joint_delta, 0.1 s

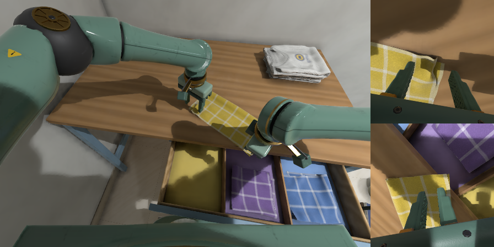R joints 78 52 -87 141 99 -126 81, 378 -222 846, 24 -18 -95, -73 62 -30, 18. L joints 107 -4 -120 65 129 -75 44, 549 -34 826, 2 -2 -100, 66 75 0, 56. Torso joints 254. Base. Head 0 57. Camera 172 0 1274, 54 0 -84, 0 -100 0

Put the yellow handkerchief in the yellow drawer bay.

R515522543487562545423500 L509504505507506492504500 B500500500
